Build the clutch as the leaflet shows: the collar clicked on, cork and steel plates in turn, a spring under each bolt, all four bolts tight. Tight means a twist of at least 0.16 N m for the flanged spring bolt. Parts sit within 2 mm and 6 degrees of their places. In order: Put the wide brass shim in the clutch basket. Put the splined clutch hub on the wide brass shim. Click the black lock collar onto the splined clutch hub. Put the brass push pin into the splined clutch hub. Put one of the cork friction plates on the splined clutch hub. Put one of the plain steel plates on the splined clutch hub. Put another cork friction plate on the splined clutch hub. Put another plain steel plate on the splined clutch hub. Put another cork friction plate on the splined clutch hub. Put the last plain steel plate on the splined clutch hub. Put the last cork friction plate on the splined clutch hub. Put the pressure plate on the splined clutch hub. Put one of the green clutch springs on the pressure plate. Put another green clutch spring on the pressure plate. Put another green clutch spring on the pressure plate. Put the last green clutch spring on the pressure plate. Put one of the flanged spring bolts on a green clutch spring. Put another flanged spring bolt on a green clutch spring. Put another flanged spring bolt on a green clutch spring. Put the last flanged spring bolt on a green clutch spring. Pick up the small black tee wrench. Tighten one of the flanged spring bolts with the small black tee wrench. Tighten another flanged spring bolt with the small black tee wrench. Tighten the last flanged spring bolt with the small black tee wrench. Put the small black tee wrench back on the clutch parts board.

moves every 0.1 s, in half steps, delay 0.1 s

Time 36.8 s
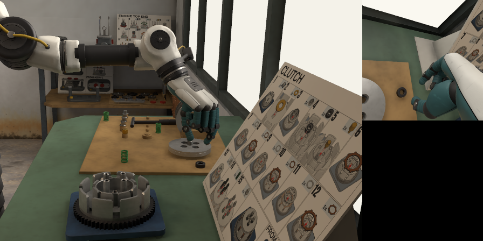C516 R511575477500600500588501452014t516526624i516567625m506544574r490540566l479539559e408524490

R496524499
R494508498501500498500
hold
hold
hold
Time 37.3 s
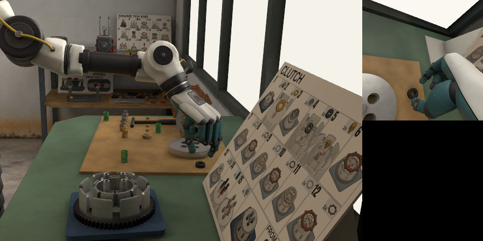C516 R511580478500600500589500454017t515524624i515569625m506544574r490540566l479539560e408524491

R497496500
hold
R497500500498500499500
R494504501
R494508501
R493508499500500497500
R494508501
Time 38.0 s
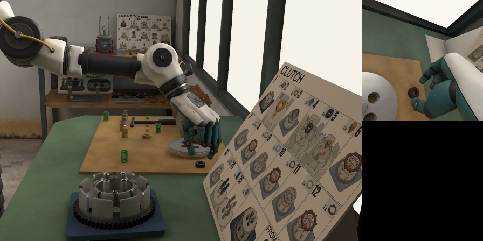C516 R511582478501600500589499454017t515524624i515569625m506544574r490540566l479539560e407525491

R494506501498500499500
R496506499
R496506499
R497506500
R496504502
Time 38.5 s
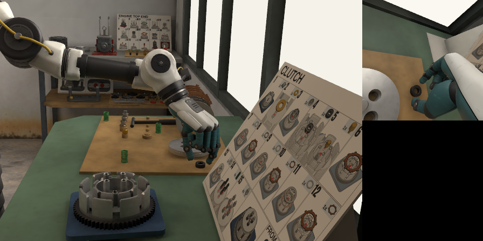C516 R510585478501600499589498454017t515524624i515569625m506544574r490540566l479539560e407525492

R496502502
R497502500
R497502500
R497500500
R496500502
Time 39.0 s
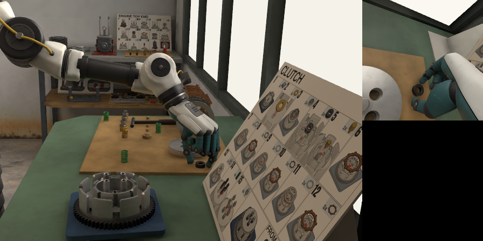C516 R510587478501600499589498454018t515524624i515569625m506544574r490540566l479539560e408525493

R496502502
R497496500
hold
R497496500t501499500
hold
Rt501500500
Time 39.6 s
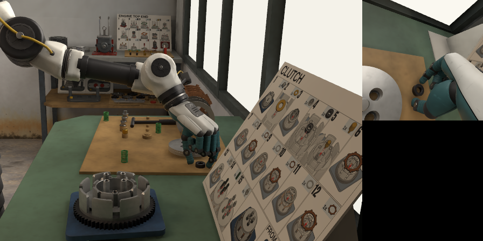C516 R510587478501600499589498454018t515524624i515569625m506544574r490540566l479539560e408525493

hold
Rt501504500i500495500
Rt500504500
Rt500504500i500495500
Rt500504500i500495500
Rt500504500i500495500
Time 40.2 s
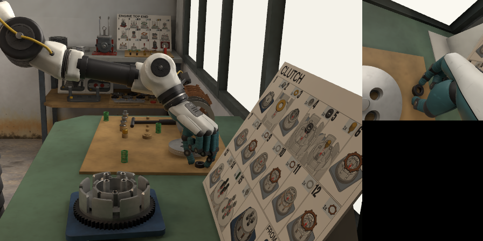C516 R510587478501600499589498454012t515527624i515564626m506544574r490540566l479539560e408525493

Rt500505500i500494500
Rt500505500i500498500
Rt500504499i500495499m500500499r500500499l500500499
Rt500507498i501493497m500500497r500500497l501500497
hold
Rt500509498i501491498m500500497r500500497
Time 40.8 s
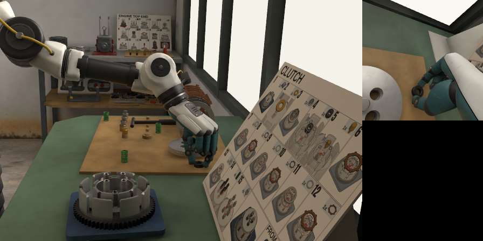C516 R510587478501600499589498454009t515528625i515560625m506544573r490540565l479539558e408525493

Rt501509498i501493498m500500497r500500497l500500497
Rm500500497
Rm500500497r500500497
R497492500i501493498m500500497l500501498
R496484502
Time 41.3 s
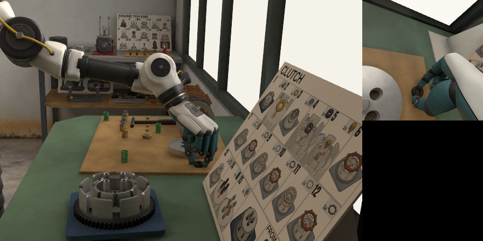C516 R510587478501600499589498454009t515528625i516560625m506544569r490540561l479539555e408525493

R496476502m500500497r500501498
R497472500
R492466494500504500500
R485456483501510498500
R469448462503520500500
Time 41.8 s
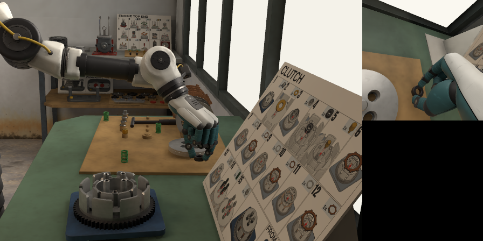C516 R509581477502600499588498452009t515528624i515561626m506544565r490541559l479540553e405527489

R452446439503532500500
R439448416503540500500
R432452405500544500500
R432456400500544500500
R431460397499542502500
